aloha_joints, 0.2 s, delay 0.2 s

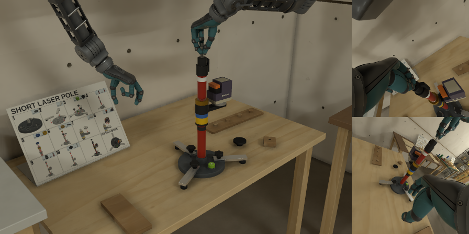R joints -26 96 -76 122 -100 -34 129, 29 -356 293, 0 0 -100, 62 78 0, 57, tips 15 11 124, 24 82 125, 7 83 125, -10 40 66. L joints 53 2 -86 102 93 -87 -78, 180 -127 461, -5 -6 -100, 99 11 -6, 0, tips 15 -43 124, 24 -54 125, 6 -52 124, -10 -43 55. Torso joints 635. Base. Camera 1109 -988 805, -71 56 -42, 63 78 -2
[0.932, 0.043, -1.504, 1.773, 1.625, -1.517, -1.354, 0.00, 0.015, -0.043, 0.124, 0.024, -0.054, 0.125, 0.006, -0.052, 0.124, -0.010, -0.043, 0.055, -0.460, 1.677, -1.323, 2.131, -1.752, -0.588, 2.251, 0.59, 0.015, 0.011, 0.124, 0.024, 0.082, 0.125, 0.007, 0.083, 0.125, -0.010, 0.040, 0.066, 0.635, 0.000, 0.000, 0.000]

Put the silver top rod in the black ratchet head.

[0.933, 0.042, -1.503, 1.778, 1.626, -1.519, -1.348, 0.00, 0.018, -0.055, 0.119, 0.021, -0.043, 0.120, 0.006, -0.051, 0.124, -0.010, -0.043, 0.055, -0.461, 1.678, -1.323, 2.131, -1.752, -0.589, 2.251, 0.59, 0.014, 0.010, 0.124, 0.023, 0.083, 0.125, 0.007, 0.083, 0.125, -0.010, 0.040, 0.066, 0.635, 0.000, 0.000, 0.000]
